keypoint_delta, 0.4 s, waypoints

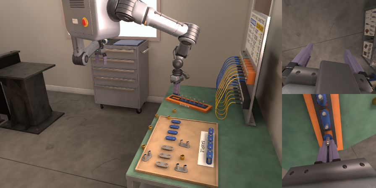R 234 626 1431, 0 100 -1, -65 -1 -76, 8. L -360 531 1882, 0 100 0, 73 0 -68, 94. Base. Camera 1539, -1 41 91, 100 2 0

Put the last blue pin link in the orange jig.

R500510499494500495505500507 L500500500 B500500500
